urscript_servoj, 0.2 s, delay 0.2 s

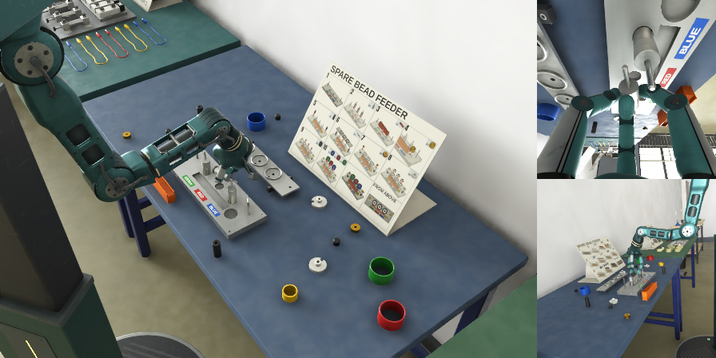R joints 35 7 94 4 -67 -147, 442 -172 82, 22 36 -91, -50 84 21, 20, tips 0 -16 155, 23 13 157, 11 -6 130. Torso joints 812. Base. Camera -550 -649 1078, 69 24 -69, 32 -95 -1
servoj([0.6165, 0.1146, 1.6445, 0.0762, -1.1698, -2.5596])
rq_move(221)
set_thumb([0.000, -0.016, 0.155])
set_index([0.023, 0.013, 0.157])
set_middle([0.011, -0.006, 0.130])
set_torso([0.812])
set_base([0.000, 0.000, 0.0000])

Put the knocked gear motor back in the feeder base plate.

servoj([0.6151, 0.1208, 1.7147, 0.0748, -1.2483, -2.5522])
rq_move(247)
set_thumb([0.000, -0.009, 0.152])
set_index([0.014, 0.008, 0.154])
set_middle([0.011, -0.007, 0.130])
set_base([0.000, 0.000, -0.0002])
